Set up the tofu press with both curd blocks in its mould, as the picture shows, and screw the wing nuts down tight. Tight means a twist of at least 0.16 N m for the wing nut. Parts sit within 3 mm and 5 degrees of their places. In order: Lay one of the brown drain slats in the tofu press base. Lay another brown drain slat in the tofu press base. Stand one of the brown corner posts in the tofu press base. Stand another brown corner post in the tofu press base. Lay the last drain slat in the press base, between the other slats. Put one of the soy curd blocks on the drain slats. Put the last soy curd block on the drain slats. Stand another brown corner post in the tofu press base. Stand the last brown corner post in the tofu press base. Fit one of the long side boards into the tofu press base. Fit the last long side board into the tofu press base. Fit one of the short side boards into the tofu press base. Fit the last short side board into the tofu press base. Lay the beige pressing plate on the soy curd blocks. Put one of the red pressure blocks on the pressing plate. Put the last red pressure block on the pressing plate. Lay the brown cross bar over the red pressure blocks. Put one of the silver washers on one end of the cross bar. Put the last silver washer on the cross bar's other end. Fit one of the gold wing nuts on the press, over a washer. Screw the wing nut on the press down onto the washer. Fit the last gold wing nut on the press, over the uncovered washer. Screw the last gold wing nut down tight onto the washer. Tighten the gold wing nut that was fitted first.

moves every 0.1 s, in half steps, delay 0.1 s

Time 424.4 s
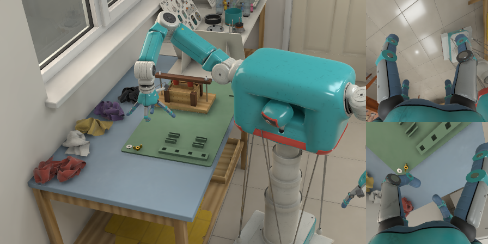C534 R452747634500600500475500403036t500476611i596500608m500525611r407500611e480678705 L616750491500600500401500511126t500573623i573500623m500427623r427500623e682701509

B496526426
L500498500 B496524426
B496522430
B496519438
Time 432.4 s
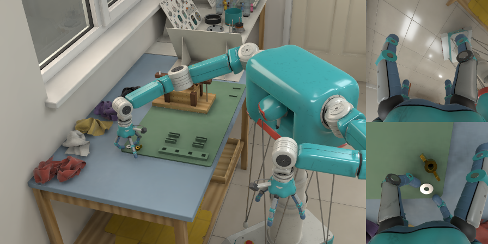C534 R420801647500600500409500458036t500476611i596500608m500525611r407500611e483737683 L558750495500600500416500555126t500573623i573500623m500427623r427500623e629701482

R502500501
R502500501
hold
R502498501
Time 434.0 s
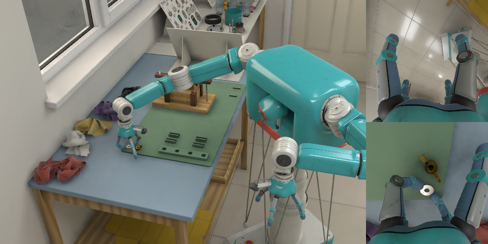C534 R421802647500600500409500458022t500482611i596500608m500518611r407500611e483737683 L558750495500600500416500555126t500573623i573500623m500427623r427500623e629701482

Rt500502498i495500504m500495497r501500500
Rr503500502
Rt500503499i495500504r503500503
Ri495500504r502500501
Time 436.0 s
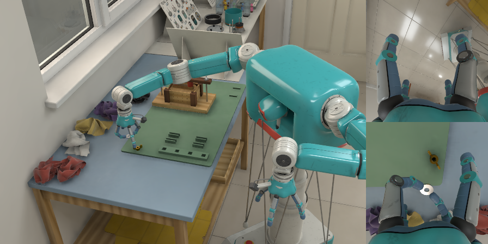C534 R422786651500600500409500458021t500482611i580500620m500517611r420500620e482731693 L558750495500600500416500555126t500573623i573500623m500427623r427500623e629701482

R520460550
R518468554
R519470556
R521466557
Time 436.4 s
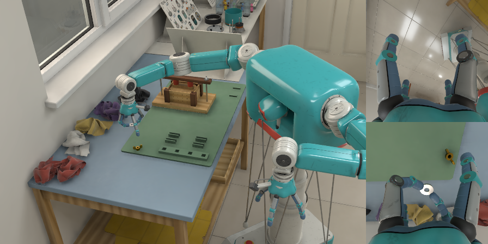C534 R426779663500600500409500459021t500482611i580500620m500517611r420500620e484729706 L558750495500600500416500555126t500573623i573500623m500427623r427500623e629701482

R524464556
R523462553
R519462556
R516462557e518470545
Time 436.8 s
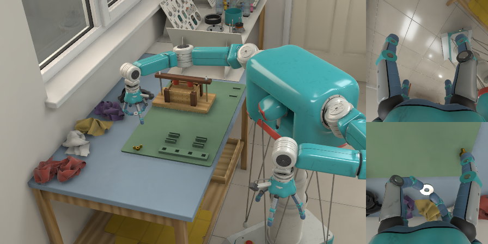C534 R431772675499600500409500459021t500482611i580500620m500517611r420500620e489725718 L558750495500600500416500555126t500573623i573500623m500427623r427500623e629701482

R519464556
R520466554
R522470555 L502498501
R521466557
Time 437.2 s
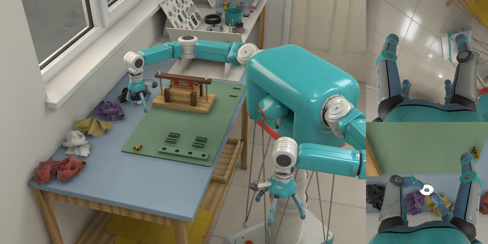C534 R435765687500600500409500458021t500482611i580500620m500517611r420500620e494719728 L558750495500600500416500555126t500573623i573500623m500427623r427500623e629701482

R521464557
R519462556
R517462556
R518462558
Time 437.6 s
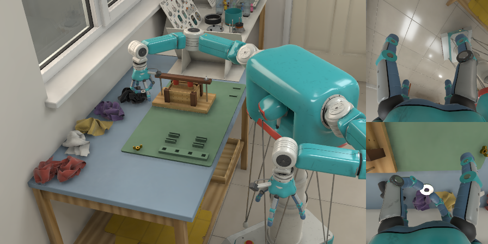C534 R439758699500600500409500458021t500482611i580500620m500517611r420500620e500713736 L558750495500600500416500555126t500573623i573500623m500427623r427500623e629701482

R520468559
R525474559
R526484561
R526492561
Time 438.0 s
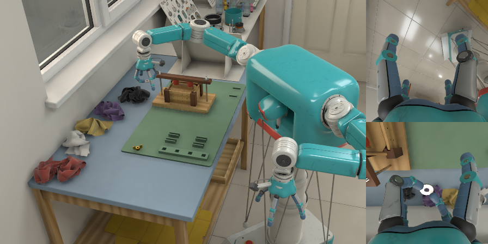C534 R443753712500600500409500458021t500482611i580500620m500517611r420500620e509706743 L558750495500600500416500555126t500573623i573500623m500427623r427500623e629701482

R523494562
R523496562
R523498562
R525498563
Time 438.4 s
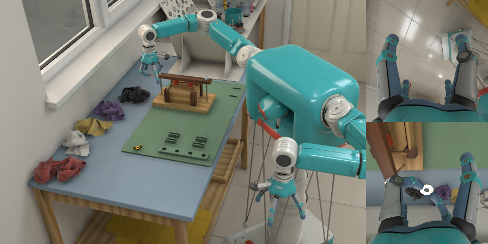C534 R448753726500600500409500458021t500482611i580500620m500517611r420500620e518698748 L558750495500600500416500555126t500573623i573500623m500427623r427500623e629701482

R524496565
R524494565
R520496559
R518498549
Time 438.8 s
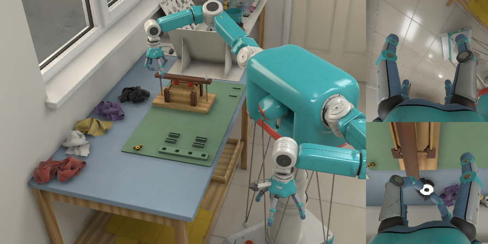C534 R453753739500600500409500458021t500482611i580500620m500517611r420500620e524688748 L558750495500600500416500555126t500573623i573500623m500427623r427500623e629701482

R513504534
R508510521
R505510509
R504510502
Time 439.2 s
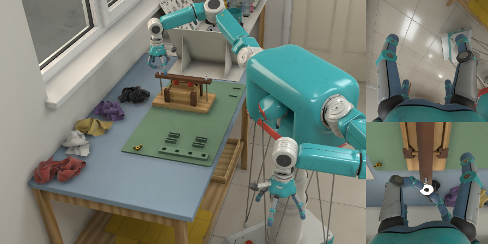C534 R455755745500600500409500458021t500482611i580500620m500517611r420500620e526686748 L558750495500600500416500555126t500573623i573500623m500427623r427500623e629701482

R503508499
R502504501
R499504502
R499504502
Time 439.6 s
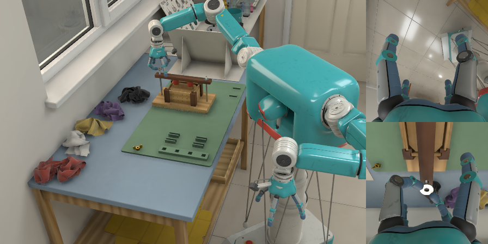C534 R455757745500600500409500458021t500482611i580500620m500517611r420500620e526687748 L558750495500600500416500555126t500573623i573500623m500427623r427500623e629701482

R500504500
R502502501
hold
hold
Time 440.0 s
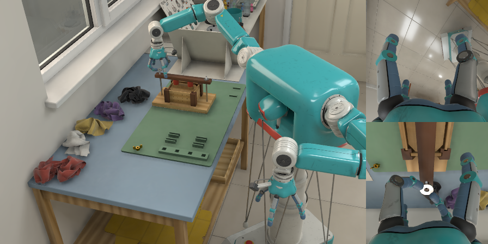C534 R455758745500600500409500458021t500482611i580500620m500517611r420500620e525687748 L558750495500600500416500555126t500573623i573500623m500427623r427500623e629701482

hold
R500498500
R500500500
hold
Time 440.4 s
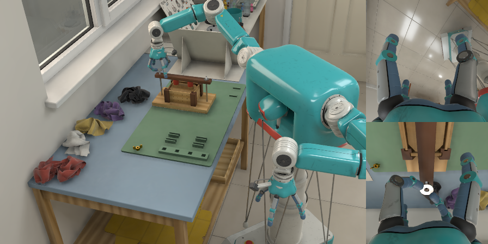C534 R455758745500600500409500458021t500482611i580500620m500517611r420500620e525687748 L558750495500600500416500555126t500573623i573500623m500427623r427500623e629701482

R502500501
hold
hold
hold
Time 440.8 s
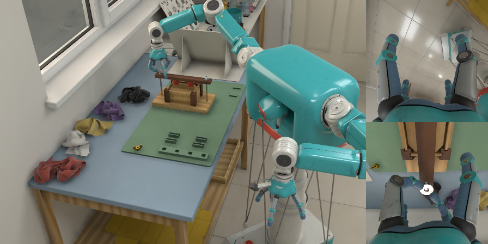C534 R455759745500600500409500458021t500482611i580500620m500517611r420500620e525687748 L558750495500600500416500555126t500573623i573500623m500427623r427500623e629701482

R499496502
hold
hold
hold
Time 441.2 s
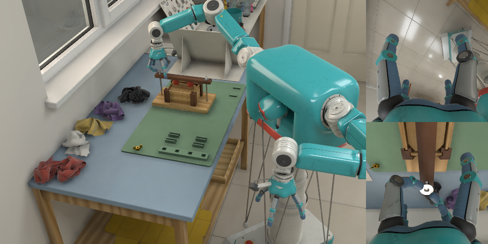C534 R455759745500600500409500459021t500482611i580500620m500517611r420500620e525687749 L558750495500600500416500555126t500573623i573500623m500427623r427500623e629701482

R501498503
hold
hold
hold
